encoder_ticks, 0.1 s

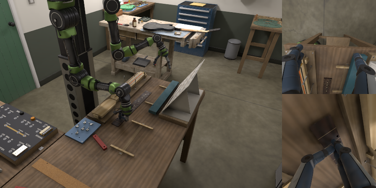R joints -1 -2 100 -8 -82 -154, 433 -205 886, -34 16 -93, -84 39 38, 0, tips 0 5 138, 12 14 156, -12 16 157. L joints 42 -1 115 27 -83 140, 417 458 987, 0 0 -100, 100 -3 0, 126, tips 0 75 145, 12 -74 147, -12 -74 147. Torso joints 744. Base. Camera 1011 -1041 1787, -39 72 -57, 88 48 2
2035,2025,3186,1958,1116,301,0,0,5,138,12,14,156,-12,16,157,2527,2032,3355,2351,1101,3644,126,0,75,145,12,-74,147,-12,-74,147,744,0,0,2048

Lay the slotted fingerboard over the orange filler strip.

2084,2010,3214,1995,1127,268,0,0,6,138,12,14,156,-12,15,157,2527,2031,3356,2351,1100,3644,126,0,75,145,12,-74,147,-12,-74,147,744,0,0,2048
